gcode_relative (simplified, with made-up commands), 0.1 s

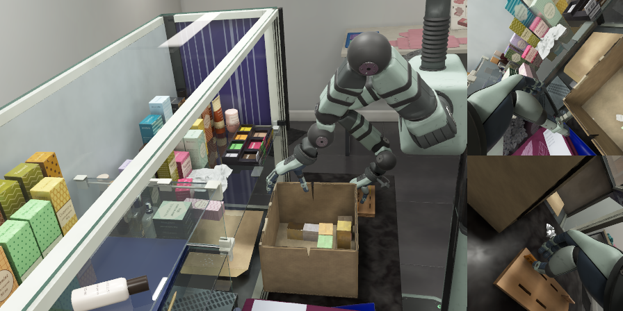R 253 -190 56, 0 -6 -100, 100 0 0, 17, tips 13 25 104, 18 54 105, 3 54 105, -10 55 102. L 436 225 368, 1 0 -100, -100 -1 -1, 81, tips 13 10 103, 18 -89 104, 3 -89 105, -11 -90 102. Base. Camera 221 1354 1093, 27 -84 -46, -96 -25 -11

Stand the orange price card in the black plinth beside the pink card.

T1 G91 G1 X-0.8 Y0.5 Z-6.8 A0.0 B0.0 C0.0 S17.4
